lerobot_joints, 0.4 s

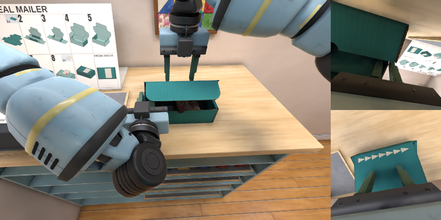R joints 142 15 -86 75 104 -102 62, 568 -63 975, 0 0 -100, -2 -100 0, 60. L joints 150 7 -122 131 -159 108 132, 523 35 939, 100 0 -6, 0 100 -2, 18. Torso joints 278. Base. Head -3 46. Camera 233 -4 1180, 70 -4 -72, -5 -100 0
{"right_j1.pos": 141.8, "right_j2.pos": 15.5, "right_j3.pos": -85.8, "right_j4.pos": 74.8, "right_j5.pos": 103.6, "right_j6.pos": -102.2, "right_j7.pos": 62.5, "right_grip.pos": 55, "left_j1.pos": 149.6, "left_j2.pos": 7.2, "left_j3.pos": -122.5, "left_j4.pos": 130.7, "left_j5.pos": -159.0, "left_j6.pos": 108.0, "left_j7.pos": 132.5, "left_grip.pos": 16, "t1.pos": 278.1, "forward.pos": 0.0, "left.pos": 0.0, "turn_left.pos": 0.0, "pan.pos": -2.9, "tilt.pos": 45.8}

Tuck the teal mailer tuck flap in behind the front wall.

{"right_j1.pos": 141.3, "right_j2.pos": 15.5, "right_j3.pos": -86.0, "right_j4.pos": 74.9, "right_j5.pos": 103.5, "right_j6.pos": -101.8, "right_j7.pos": 62.5, "right_grip.pos": 55, "left_j1.pos": 153.7, "left_j2.pos": 8.2, "left_j3.pos": -120.7, "left_j4.pos": 139.3, "left_j5.pos": -152.4, "left_j6.pos": 107.4, "left_j7.pos": 134.7, "left_grip.pos": 0, "t1.pos": 280.1, "forward.pos": 0.0, "left.pos": -0.1, "turn_left.pos": 0.0, "pan.pos": -2.9, "tilt.pos": 45.8}
